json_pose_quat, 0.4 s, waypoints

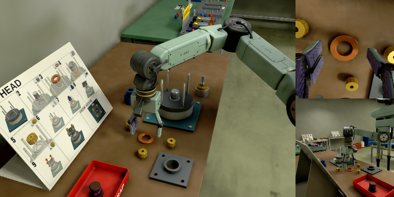R 696 31 40, 0 0 -100, -100 -2 0, 75. Base. Camera 451 714 643, 28 -79 -55, -95 -32 -1
{"arm": {"position": [0.696, 0.031, 0.040], "rotation": [0.000, 0.713, -0.702, 0.001], "gripper": 0.075}, "base": [0.000, 0.000, 0.000]}

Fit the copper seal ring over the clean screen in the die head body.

{"arm": {"position": [0.697, 0.033, 0.019], "gripper": 0.064}}
